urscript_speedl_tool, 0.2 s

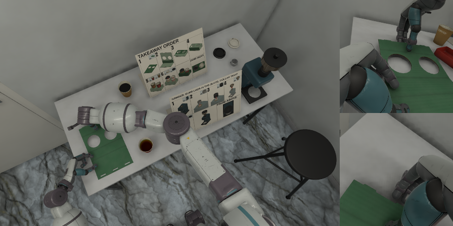R -429 1222 386, 12 97 -23, -43 26 86, 47, tips 21 24 154, 30 90 155, 6 92 155. L -419 1233 165, 66 66 36, 46 2 -89, 20, tips 27 -30 153, 25 -86 154, 8 -54 92. Base. Camera 2030, 1 94 35, 100 -1 0

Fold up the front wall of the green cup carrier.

speedl(in_tool([-0.004, -0.051, 0.014, 0.00, 0.00, 0.00]), a=5) # right
rq_move(197) # right
set_thumb([0.005, 0.088, -0.015]) # right
set_index([0.000, -0.058, -0.010]) # right
set_middle([0.000, -0.032, -0.005]) # right
speedl(in_tool([0.000, 0.000, 0.000, 0.00, 0.00, 0.00]), a=5) # left
rq_move(198) # left
set_thumb([0.000, 0.000, 0.000]) # left
set_index([0.000, 0.000, 0.000]) # left
set_middle([0.000, 0.000, 0.000]) # left
set_base([0.000, 0.000, 0.00])
